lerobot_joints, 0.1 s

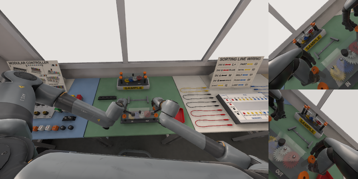R joints 5 49 -49 127 4 -65 54, 445 -130 900, 0 0 -100, 98 20 0, 27, tips 14 25 123, 26 69 125, 6 67 124, -13 41 58. L joints 69 58 -116 130 7 -69 118, 424 93 901, 1 1 -100, -100 2 -1, 32, tips 17 -23 124, 26 -71 124, 6 -71 124, -13 -40 66. Torso joints 757. Base. Camera 126 4 1506, 62 4 -78, 6 -100 0
{"right_j1.pos": 4.5, "right_j2.pos": 48.7, "right_j3.pos": -48.6, "right_j4.pos": 126.9, "right_j5.pos": 4.4, "right_j6.pos": -65.3, "right_j7.pos": 54.4, "right_grip.pos": 28, "right_thumb_x.pos": 13.6, "right_thumb_y.pos": 24.7, "right_thumb_z.pos": 123.5, "right_index_x.pos": 25.5, "right_index_y.pos": 69.3, "right_index_z.pos": 124.6, "right_middle_x.pos": 5.6, "right_middle_y.pos": 67.0, "right_middle_z.pos": 124.1, "right_ring_x.pos": -13.4, "right_ring_y.pos": 41.5, "right_ring_z.pos": 57.9, "left_j1.pos": 68.7, "left_j2.pos": 58.2, "left_j3.pos": -115.7, "left_j4.pos": 130.1, "left_j5.pos": 7.1, "left_j6.pos": -69.4, "left_j7.pos": 118.5, "left_grip.pos": 33, "left_thumb_x.pos": 17.3, "left_thumb_y.pos": -22.5, "left_thumb_z.pos": 123.8, "left_index_x.pos": 25.7, "left_index_y.pos": -71.1, "left_index_z.pos": 124.5, "left_middle_x.pos": 5.6, "left_middle_y.pos": -70.5, "left_middle_z.pos": 124.1, "left_ring_x.pos": -13.1, "left_ring_y.pos": -39.9, "left_ring_z.pos": 66.4, "t1.pos": 757.2, "forward.pos": 0.0, "left.pos": 0.0, "turn_left.pos": 0.0}

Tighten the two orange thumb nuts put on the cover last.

{"right_j1.pos": 4.5, "right_j2.pos": 48.7, "right_j3.pos": -48.7, "right_j4.pos": 126.9, "right_j5.pos": 4.4, "right_j6.pos": -65.4, "right_j7.pos": 54.4, "right_grip.pos": 32, "right_thumb_x.pos": 14.1, "right_thumb_y.pos": 23.3, "right_thumb_z.pos": 123.4, "right_index_x.pos": 25.4, "right_index_y.pos": 70.8, "right_index_z.pos": 124.6, "right_middle_x.pos": 5.6, "right_middle_y.pos": 68.7, "right_middle_z.pos": 124.1, "right_ring_x.pos": -13.4, "right_ring_y.pos": 41.0, "right_ring_z.pos": 59.5, "left_j1.pos": 68.7, "left_j2.pos": 58.2, "left_j3.pos": -115.7, "left_j4.pos": 130.2, "left_j5.pos": 7.1, "left_j6.pos": -69.4, "left_j7.pos": 118.4, "left_grip.pos": 33, "left_thumb_x.pos": 17.2, "left_thumb_y.pos": -22.6, "left_thumb_z.pos": 123.8, "left_index_x.pos": 25.6, "left_index_y.pos": -70.8, "left_index_z.pos": 125.2, "left_middle_x.pos": 5.6, "left_middle_y.pos": -70.6, "left_middle_z.pos": 124.1, "left_ring_x.pos": -13.2, "left_ring_y.pos": -39.9, "left_ring_z.pos": 66.1, "t1.pos": 757.1, "forward.pos": 0.0, "left.pos": 0.0, "turn_left.pos": 0.0}
